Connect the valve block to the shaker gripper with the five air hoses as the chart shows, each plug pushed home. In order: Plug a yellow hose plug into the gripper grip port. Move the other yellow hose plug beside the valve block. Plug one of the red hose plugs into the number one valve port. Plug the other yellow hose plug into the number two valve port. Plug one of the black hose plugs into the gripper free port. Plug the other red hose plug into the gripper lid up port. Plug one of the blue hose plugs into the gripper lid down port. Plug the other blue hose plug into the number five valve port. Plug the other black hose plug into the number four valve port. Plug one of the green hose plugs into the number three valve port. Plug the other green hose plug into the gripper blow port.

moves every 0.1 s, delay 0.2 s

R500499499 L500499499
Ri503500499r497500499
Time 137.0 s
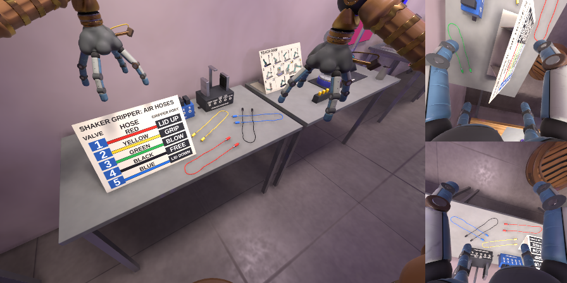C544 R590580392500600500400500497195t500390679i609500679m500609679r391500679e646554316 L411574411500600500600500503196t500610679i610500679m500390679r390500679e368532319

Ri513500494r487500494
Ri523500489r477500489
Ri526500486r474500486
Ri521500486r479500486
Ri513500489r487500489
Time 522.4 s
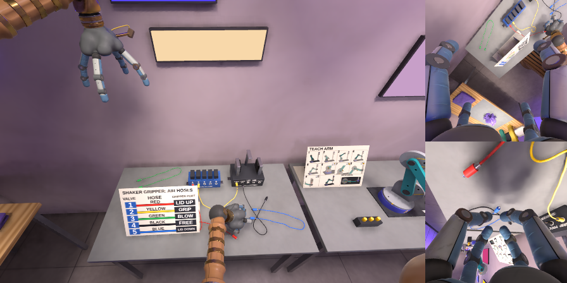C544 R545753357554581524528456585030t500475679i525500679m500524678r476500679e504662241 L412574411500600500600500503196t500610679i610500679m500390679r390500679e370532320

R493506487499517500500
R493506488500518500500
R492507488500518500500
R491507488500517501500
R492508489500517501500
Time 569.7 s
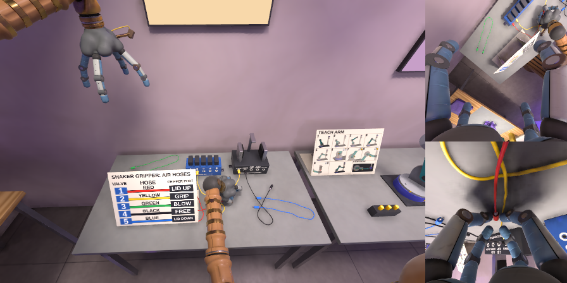C544 R531732391543582539495459591028t500476679i523501679m500524679r477500679e513666259 L412575411500600500600500503196t500610679i610500679m500390679r390500679e369532319

R501502499
R501502499
R501502499
R501499499i503498501
hold
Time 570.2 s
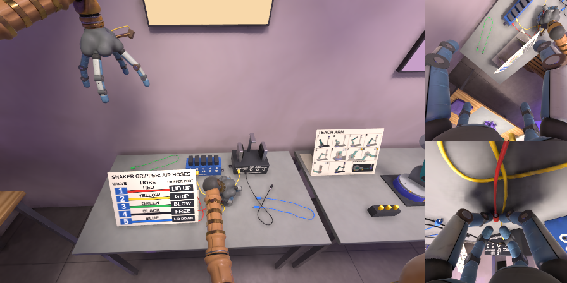C544 R531732391543582539495459591027t500477679i522501678m500524679r477500679e513666260 L412575411500600500600500503196t500610679i610500679m500390679r390500679e369533320

hold
Ri503498501
hold
hold
R501503499t500502500i502498501m500499500r501500500
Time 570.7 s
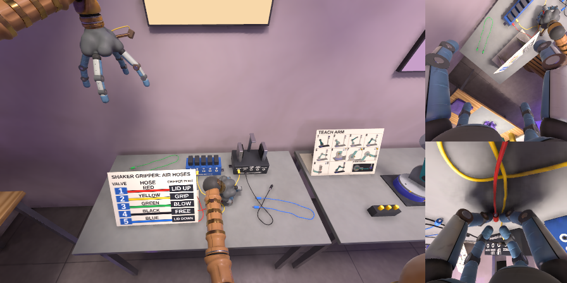C544 R531732391543582539495459591028t500476679i523500678m500524679r477500679e513666259 L412575411500600500600500503196t500610679i610500679m500390679r390500679e369533319

R501506499t500505500i497499501m500495500r505500500
R502507499t500504500
R503507499t500498501i503499502m500495500
Rt500505498i494497497m500491495r509500495
Rt500511494i484497491m500482489r518500489
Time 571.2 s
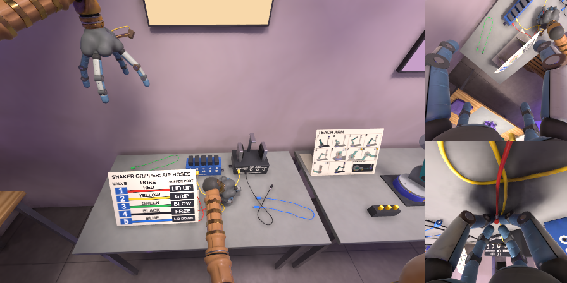C544 R531733391543582539495459591017t500483678i519503677m500520679r481500679e513666260 L412575411500600500600500503196t500610679i610500679m500390679r390500679e369533320

R502505500t500515492i477496487m500477485r523500485
Rm500483489r517500489
Rt500510494i483494490m499488492r512501492
Rt500506496i489494494m499493496r506501496
Rt500503499i495494498m499499500r501501500
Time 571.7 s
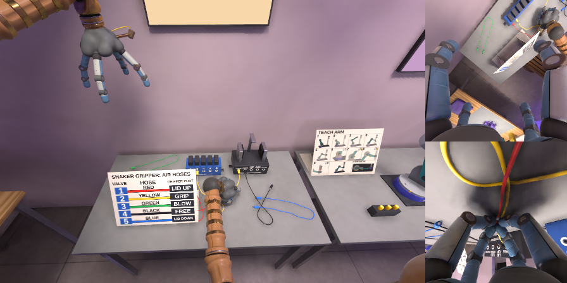C544 R531734391543582539495459591003t500487676i515506675m501510673r491499673e513666260 L412575411500600500600500503196t500610679i610500679m500390679r390500679e369533320

Rt500500501i499494500m499503502r497501502
hold
Rt500502499i495493498m500499499r501501499
Ri494493497m500496498r504500498
Rt500503499i493493497m500495498r505500498
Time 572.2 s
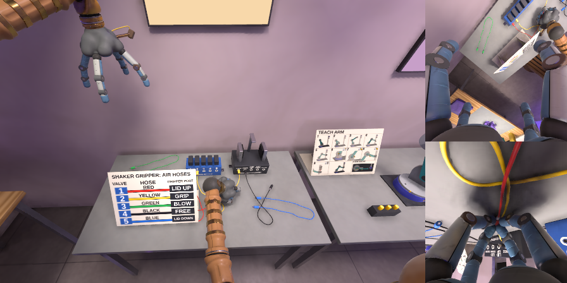C544 R531734391543582539495459591007t500486676i516507676m500513675r487500675e513666260 L412575411500600500600500503196t500610679i610500679m500390679r390500679e369533320

Rt500504498i492493496m500495497r506500497
R502502499t500505498i491493496m500494497r506501497
R502501499t500506497i489493495m500493496r507501496
R502500499i488493494m500492495r508501495
R502500499t500508496i487493493m500491495r509501495
R502499499t500509495i486494492m500490494r510501494
R502498499t500508495i487494493m500492495r509501495
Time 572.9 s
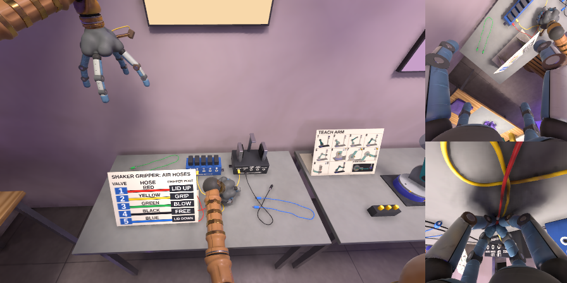C544 R531734391543582539495459591005t500486677i516506676m500511674r489499674e513666260 L412575411500600500600500503196t500610679i610500679m500390679r390500679e369533320

R502497499t500506497i489494495m500494497r507501497
R502496498t500502499i495494498m500499500r501501500
R502496498t500500501i499494500m500503502r498501501
R502497499m500503502r497501501
R504498500500496500500
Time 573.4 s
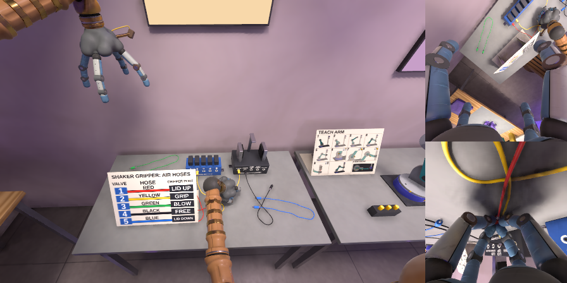C544 R531733390543582539495459591005t500486677i516506677m500510675r489499675e513666259 L412575411500600500600500503196t500610679i610500679m500390679r390500679e369532319

R506499501500491500500
R507499502500489500500
R507499502500489500500i499498500m500501501r500500501
R506500502500490500500t500500499i500498500r499500501
R505500503500490500500t500499500m500502501
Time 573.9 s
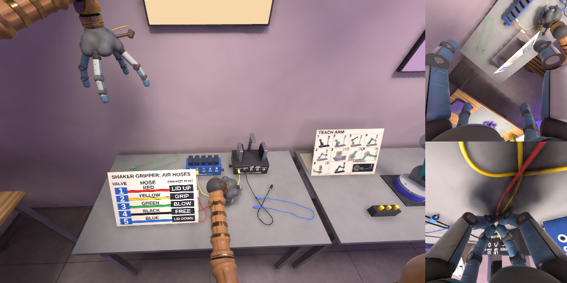C544 R533732391538582543485459590008t500486678i516502677m500513677r487500676e518669257 L412575411500600500600500503196t500610679i610500679m500390679r390500679e369532319

R505500503500489501500r499500501
R506500502500489501500i500499501e521507499
R506500502500490500500i501499501
R506500503500490500500r499500500
R506500503501489501500
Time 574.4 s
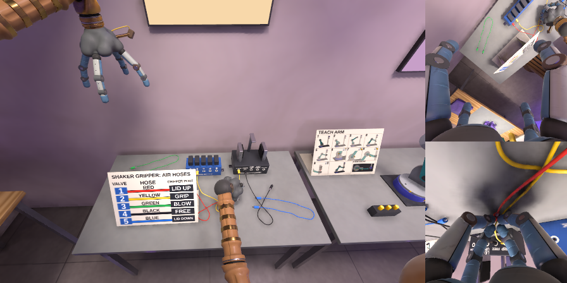C544 R535732394529582550467460585011t500485678i517501678m500515678r485500678e529673255 L412575411500600500600500503196t500610679i610500679m500390679r390500679e369533320

R506500503501490501500m500501500
R504500502500494500500
R502500500
hold
hold
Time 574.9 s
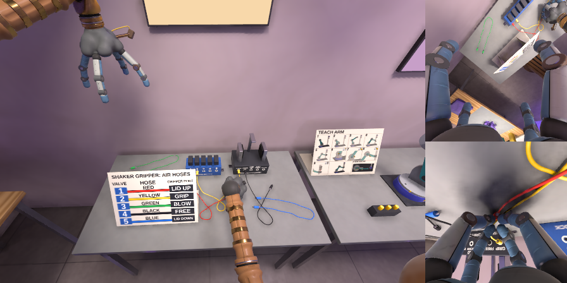C544 R536732396520582554453460579012t500485678i517501678m500516678r484499678e538675254 L412575411500600500600500503196t500610679i610500679m500390679r390500679e369533320

hold
R503500497
R504500495
R504500493
R504501492
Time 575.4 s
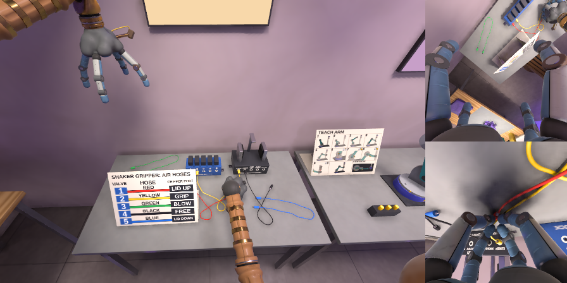C544 R537732396520582554453460578012t500485678i517501678m500516678r484499678e539676254 L412575411500600500600500503196t500610679i610500679m500390679r390500679e369533320

R505501491
R504500491
R504500492
R504501491
R504501490
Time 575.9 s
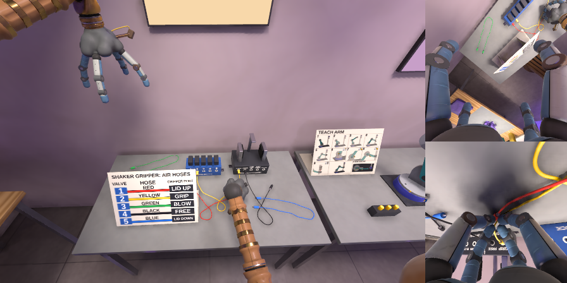C544 R538732392520582554453459578012t500485678i516502678m500516678r484500678e547677252 L412575411500600500600500503196t500610679i610500679m500390679r390500679e369533320

R504500490
R504500491
R504500492
R504500494
R503500496
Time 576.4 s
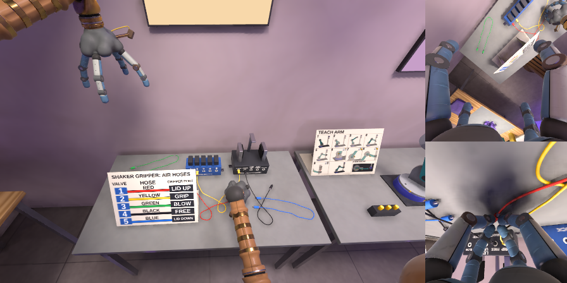C544 R540732389519582554453459578012t500485678i516503677m500516678r484500678e544677247 L412575411500600500600500503196t500610679i610500679m500390679r390500679e369533320

R502500497t500498501r499500501
hold
hold
R501498499t500501500r501500500
R501496499t500499500i504498501m500502501r499500500
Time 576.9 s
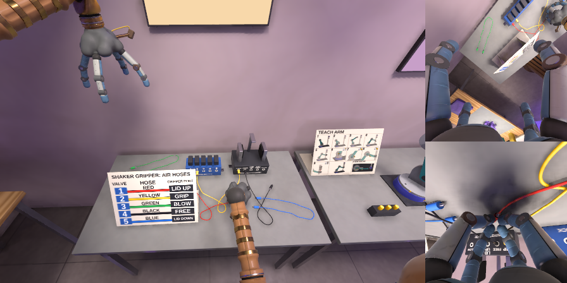C544 R541732387520582554453459578013t500483679i516503677m500516678r483500679e541676245 L412575411500600500600500503196t500610679i610500679m500390679r390500679e369533320

R500494499500502500500t500495500i506498501m500506501r495500500
R500494499500504500500t500492500i507499501m500508501r492500500
R501495499500509501500
R501497499500513501500e508501514
R502499499500513500500i502500500
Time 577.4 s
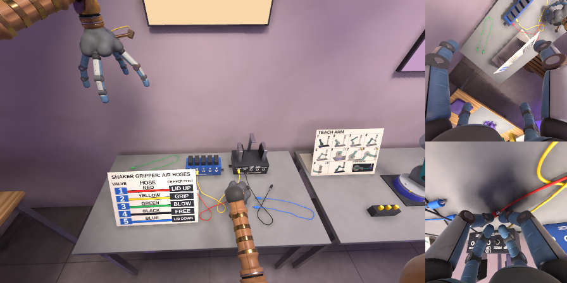C544 R541730387522582553455460580023t500479679i521500679m500521679r479500678e542677246 L412575411500600500600500503196t500610679i610500679m500390679r390500679e369533320

R501499498500512499500
R500497498501513500500
R500497498501514500500e463490509
R500498499500512500500
R501499500500510500500
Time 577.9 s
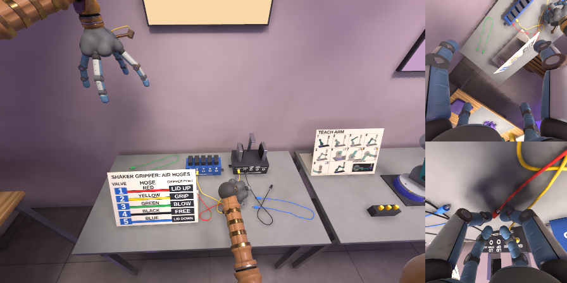C544 R541729387533582546477460588029t500475679i525500679m500524679r475500679e536675251 L412575411500600500600500503196t500610679i610500679m500390679r390500679e369533319

R501500500500506500500
hold
R501499498
R501499498501500500500
hold
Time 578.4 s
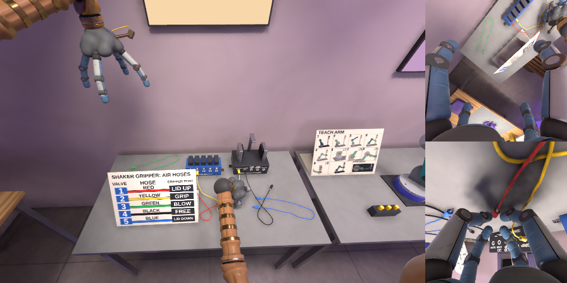C544 R542729387540582540490460591029t500475679i525500679m500524679r475500679e526672254 L412575411500600500600500503196t500610679i610500679m500390679r390500679e369533319

hold
R500500499500501500500
R501500499500502500500
R501500500500503500500
R502501500500505500500
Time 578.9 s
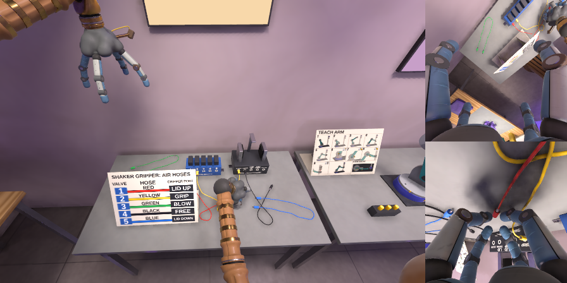C544 R541729387540582541491459591029t500475679i525500679m500524679r475500679e526672254 L412575411500600500600500503196t500610679i610500679m500390679r390500679e369533320

R502501500500506500500
R501502499500505500500
R500502499500505500500
R501501499500506500500
R501501499500506500500
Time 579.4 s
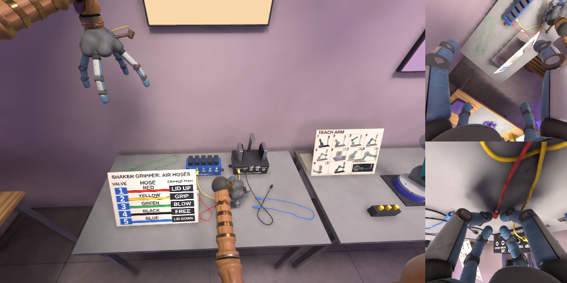C544 R542730387544582537499460591029t500475679i525500679m500524679r475500679e520670257 L412575411500600500600500503196t500610679i610500679m500390679r390500679e369533319

R501501500500505500500
R500501500500504500500
R502500499501504500500
hold
hold
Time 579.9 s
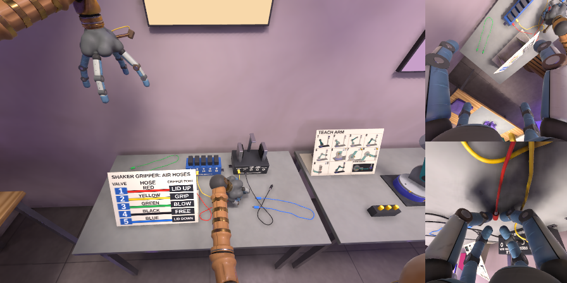C544 R542731388547582532508460591029t500475679i525500679m500524679r475500679e515667261 L412575411500600500600500503196t500610679i610500679m500390679r390500679e369533319

hold
R501500499
R501500500
R501501500
R501501500
R501501500
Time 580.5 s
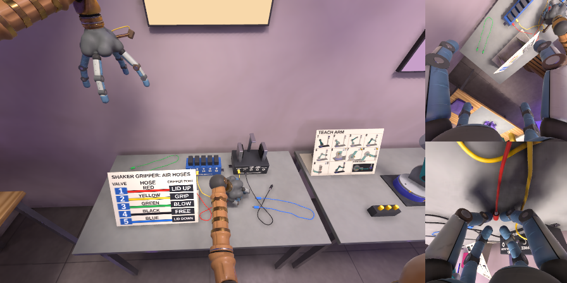C544 R542731388548582532510459591029t500475679i525500679m500524679r475500679e515667261 L412575411500600500600500503196t500610679i610500679m500390679r390500679e369533319

R501501499
R501501499
R501501499
R501502499
R501502499
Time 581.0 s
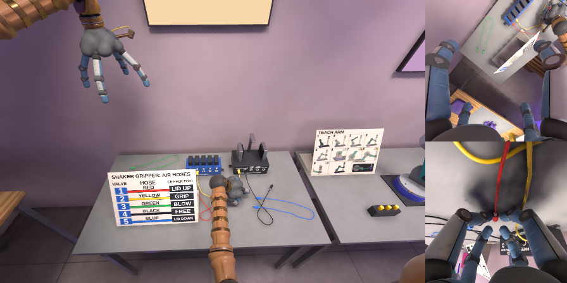C544 R542732388548582532510459591029t500476679i525500679m500524679r475500679e515667261 L412575411500600500600500503196t500610679i610500679m500390679r390500679e369533319

R501499499t500498501
hold
Rt500497501
hold
hold
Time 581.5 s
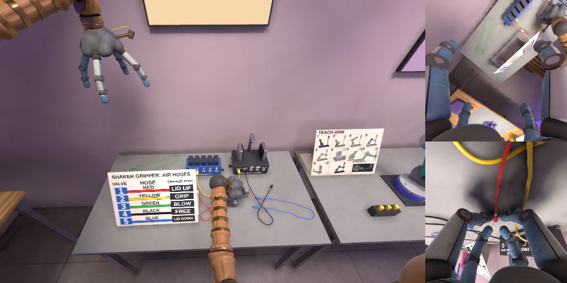C544 R542733388548582532510459591028t500476678i525500679m500524679r475500679e515666262 L412575411500600500600500503196t500610679i610500679m500390679r390500679e369533320

hold
Rt500497502
hold
R501501499t500503501i496500500m500495500r504500500
R502504499t500505500i495500500r505500500
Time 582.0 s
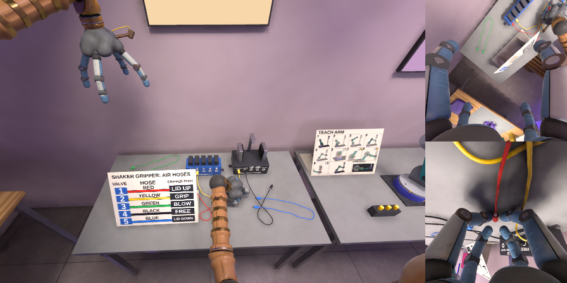C544 R542732388548582532510459591029t500476678i525500679m500524679r475500679e515667261 L412575411500600500600500503196t500610679i610500679m500390679r390500679e369533319

R502506499t500505500i495500500m500494500r505500500
R502507499t500501500i497499499m500496499r503500499
R502507500500500500500t500506497i489498494m500488493r512500494
Rt500511494i480497489m500480488r519500489
Rt500512493i477496487m500480487r520500487
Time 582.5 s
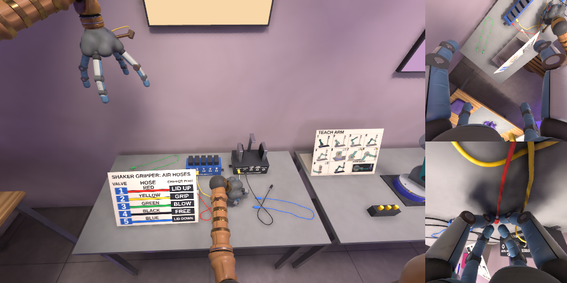C544 R542734388548582532510459591015t500484677i520503678m500519679r480500679e515667262 L412575411500600500600500503196t500610679i610500679m500390679r390500679e369533320

Rt500509495i480494489m499487492r513501492
Rt500505497i487494493m499493496r506501496
Rt500501500i494493497m499499500r500501500
Rt500499501i497493499m499502502r498501502
hold
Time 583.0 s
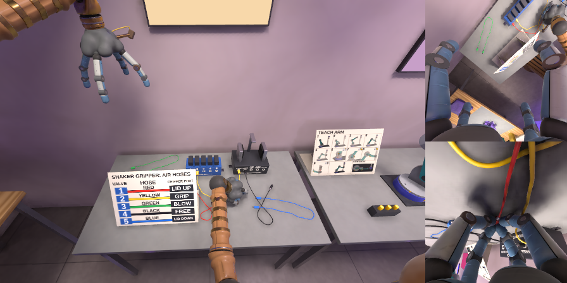C544 R542734389548582532510459591003t500487675i516507676m501510673r490499674e515666262 L412575411500600500600500503196t500610679i610500679m500390679r390500679e369533320

hold
Rt500501500i494493497m500498499r502501499
Rt500502500i492493497m500497498r504501498
Rt500503499i491493496m500495497r505500497
Ri490493495m500495497r505500497
Rt500504498i489493494m500494496r506500496
R501502499t500502499i492493496m500497498r503501498
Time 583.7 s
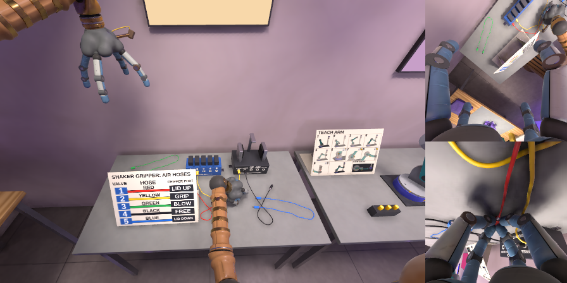C544 R542734389548582531510459591005t500487676i517507677m500511675r488500675e515666262 L412575411500600500600500503196t500610679i610500679m500390679r390500679e369533320

R501501499t500500501i495493498m500500501r500501500
hold
R502500499t500501499i494493497m500499499r502501499
R502499499t500503499i491493496m500496498r504501498
R502498499t500504498i490494495m500495497r505501497
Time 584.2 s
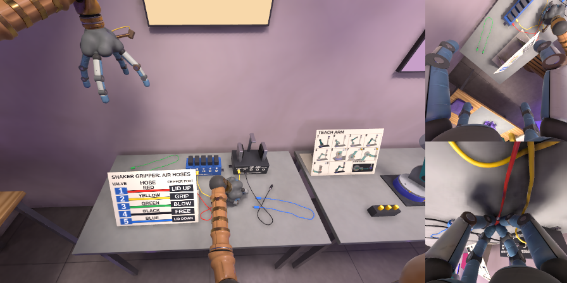C544 R542734388548582531510459591005t500486677i517507677m500511676r487499675e515666262 L412575411500600500600500503196t500610679i610500679m500390679r390500679e369533320

R501496499t500505497i489494494m500494497r506501497
R501495499t500503498i493494496m500498499r502501499
R501495499t500501499i496494498m499502501r498501501
R501495499t500501500
Rt500503499r500501500
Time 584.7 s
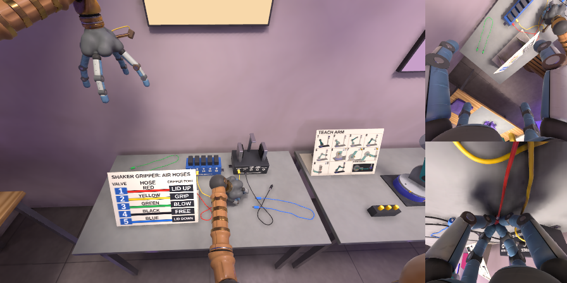C544 R542733388548582531510459591006t500485677i517505677m501510675r489499675e514666262 L412575411500600500600500503196t500610679i610500679m500390679r390500679e369533319

Ri494496498m500499500
Ri495496498
Rt500503498m500499500
R501500499500499500500t500503499i497496499m500501501r499501501
R501499499500497500500t500502499
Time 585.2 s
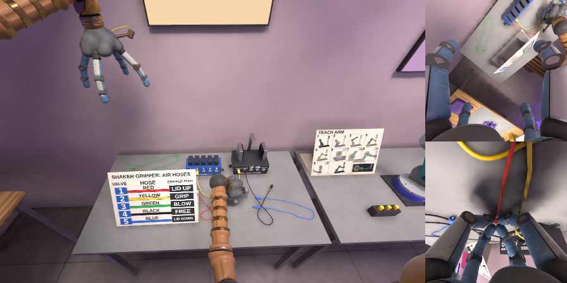C544 R542732388548582531510459591009t500483678i517504678m500512676r487499676e514666262 L412575411500600500600500503196t500610679i610500679m500390679r390500679e369533319

R501499498500494500500
R500499498500491500500
R500499498500490500500
R500499498500489500500i497497498m500501500
R501499498500489500500t500502499i498497499m500502501r499500501
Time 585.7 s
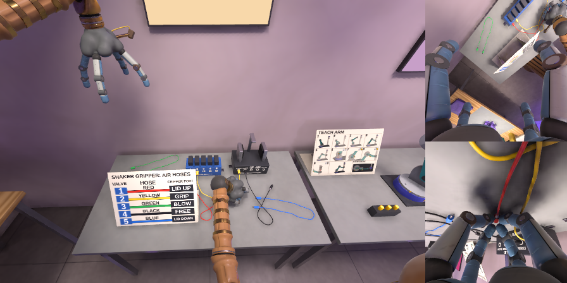C544 R542731388545582535502459591011t500482679i518503679m500512677r486500677e518668259 L412575411500600500600500503196t500610679i610500679m500390679r390500679e369533319

R501500498500489501500i499497499r498500501e522509493
R500500498500489501500
R501500498500489500500m500501500
R501499498500488500500t500499500i500498500m500504501r498500501
R501499497500488501500i501499501
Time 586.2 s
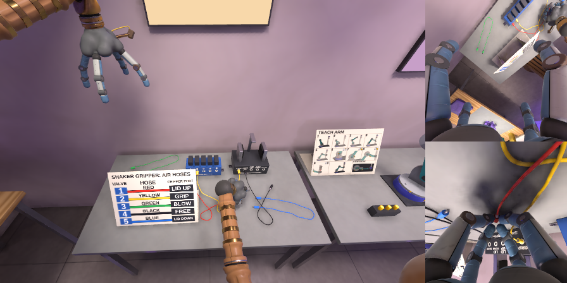C544 R541731388537582544482459590012t500483678i518502678m500514678r484500678e530673253 L412575411500600500600500503196t500610679i610500679m500390679r390500679e369533320

R501500499500502500500t500499501
R502500499i500500501
hold
hold
hold
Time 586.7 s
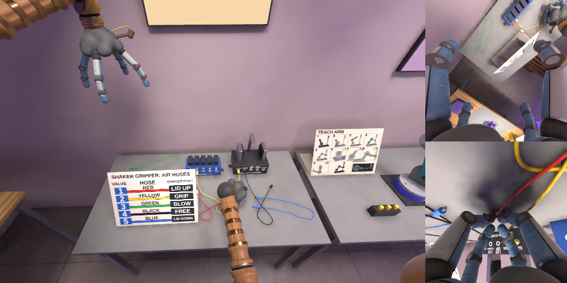C544 R541731388534582547475460588016t500482679i518500679m500518679r483500678e534675252 L412575411500600500600500503196t500610679i610500679m500390679r390500679e369533320

hold
R501497499t500499500i501500500m500501500r498500500
R500495499500501500500t500493500i507500500m500506500r493500500
R500496498500503500500m500507500
R500497498500506500500
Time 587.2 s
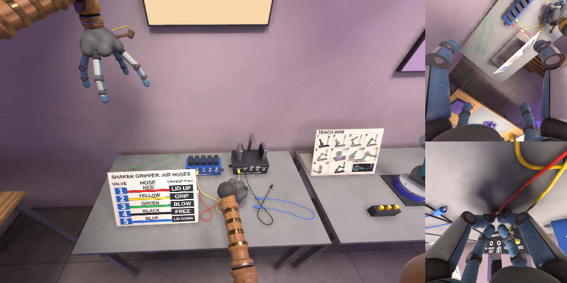C544 R541731388534582547476460588016t500482679i518500679m500518679r482500678e534675252 L412575411500600500600500503196t500610679i610500679m500390679r390500679e369533320

R500498499500509501500r497500501
R502498500501512500500
R503499500501513500500
R502499500500513500500
R503500500500514500500
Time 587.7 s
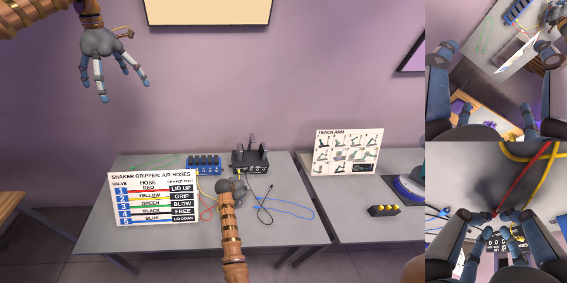C544 R541729388540582542488459591030t500476679i525500679m500525679r476500679e525672255 L412575411500600500600500503196t500610679i610500679m500390679r390500679e369533320

R504500500500514500500
R505499500500513500500
R505499500500512500500
R504500500500510500500
R503500500501508500500
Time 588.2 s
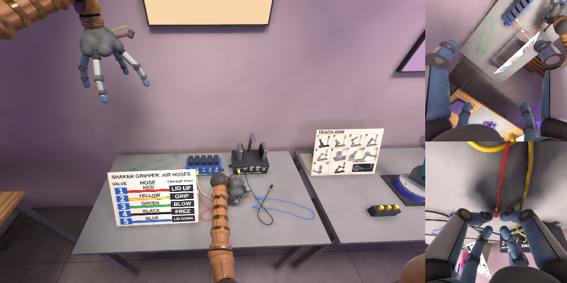C544 R543730389549582530512460591030t500476679i525500679m500525679r475500679e512665263 L412575411500600500600500503196t500610679i610500679m500390679r390500679e369533319

R502499500
R501499499500501500500
R501499499
hold
hold
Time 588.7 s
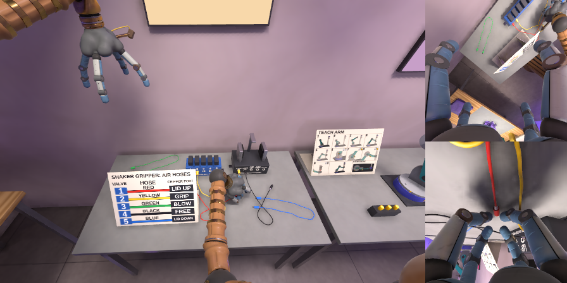C544 R545730389552582524523459588030t500476679i525500679m500525679r475500679e508662267 L412575410500600500600500503196t500610679i610500679m500390679r390500679e369533319

R501501499500498500500
R501502499500497500500
R502503499500496500500
R502502499500496500500
R501501499
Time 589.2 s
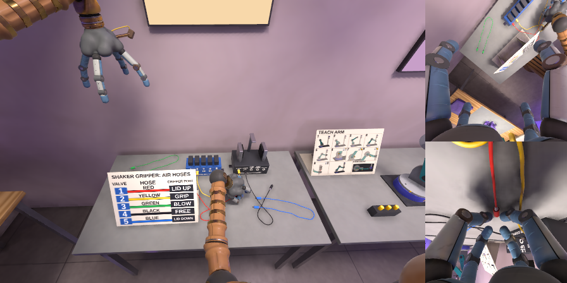C544 R545730389551582526520459589030t500476679i525500679m500525679r475500679e509663267 L412575411500600500600500503196t500610679i610500679m500390679r390500679e369533319

hold
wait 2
R501500499
R502501499
R502502499
R502502499
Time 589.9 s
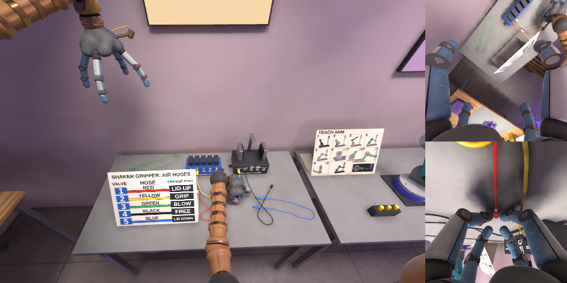C544 R545731389551582527517460590030t500476679i525500679m500525679r475500679e510664266 L412575411500600500600500503196t500610679i610500679m500390679r390500679e369533319

R501501499
R501501499
R501501499
R501502499
R501502499t500499500e503501503
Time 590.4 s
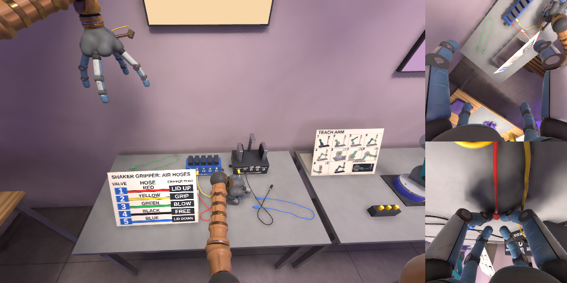C544 R545732389551582527518460590029t500476679i525500679m500525679r475500679e511664266 L412575411500600500600500503196t500610679i610500679m500390679r390500679e369533319

R501499499e499499503
Rt500497501
hold
hold
hold
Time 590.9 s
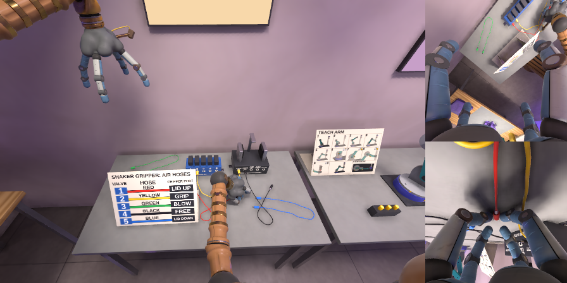C544 R545732389551582527518460590029t500476678i524500679m500525679r475500679e511664266 L412575411500600500600500503196t500610679i610500679m500390679r390500679e369533319

hold
R501503499t500500501i498500500m500498500r503500500
R501505499t500504501i495500500m500495500r505500500
R501506499t500503501i495500500r506500500
R501507500t500498501i501499500m500495500r506500500
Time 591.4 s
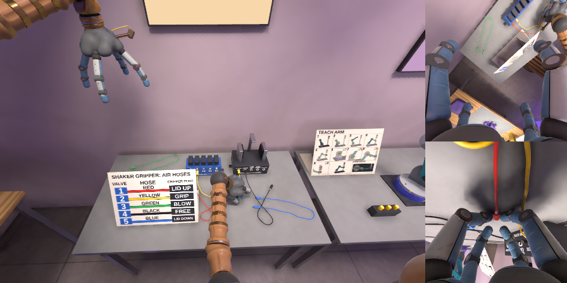C544 R545733389551582527518460590026t500478678i523500679m500524679r476500679e511664266 L412575411500600500600500503196t500610679i610500679m500390679r390500679e369533320

R501507500i502498500m500495500r505500499
Rt500499501i497497499m500497499r504500498
Rt500505498i488497495m500489493r511500493
Rt500510495i480497489m500483488r518500488
R502504500t500511494i478496487m500482488r518500488
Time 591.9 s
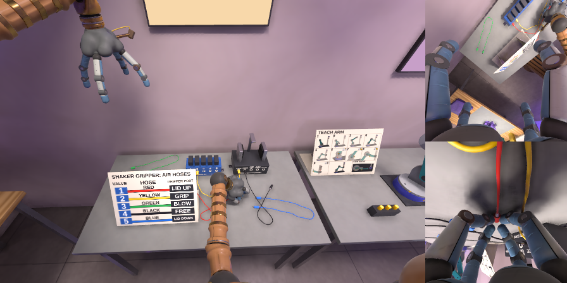C544 R545734390551582527517460590015t500483676i520503677m500518679r484500678e511664267 L412575411500600500600500503196t500610679i610500679m500390679r390500679e369533320

Rm499487492r513501491
Rt500506497i483493491m498492495r509501495
Ri485493492m499493496
Rt500503499i488493494m499496498r505501498
Rt500499501i494493497m499502501r499501500
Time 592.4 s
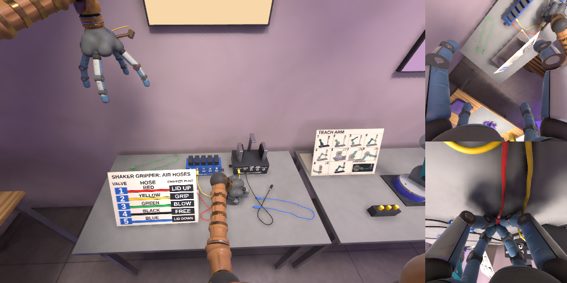C544 R545734390551582527517460590004t500486675i517507677m501510673r491499673e511664267 L412575411500600500600500503196t500610679i610500679m500390679r390500679e369533320

Rt500498502i496493498m499503502r498501501
Rt500499501i494494497m499502501
Rt500500501i493494497m499499500r502500500
R502502499t500501500i491494496m499497499r503500499
R502501499t500502500i490494496m499496498r505500498
